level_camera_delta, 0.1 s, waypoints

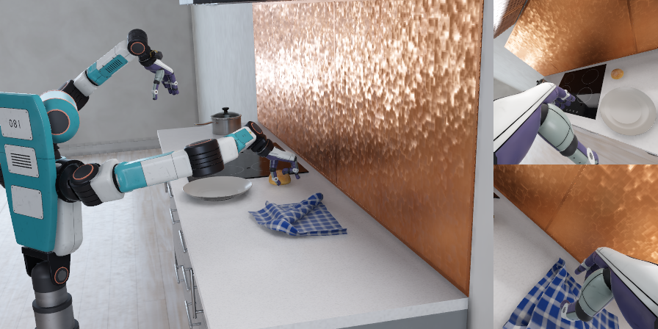R 114 588 1986, 16 98 6, 95 -17 28, 33, tips 15 12 122, 15 83 123, 7 36 87, -9 32 78, -18 32 70. L -310 301 2175, 0 100 0, -56 0 -83, 93, tips 15 10 122, 21 -103 119, 4 -105 123, -13 -106 119, -28 -102 98. Camera 1615, -1 26 97, 100 5 0

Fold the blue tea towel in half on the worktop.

R488502495499510503501t500500500i500500500m500500500r500500499l500500501 L500500500500500500500
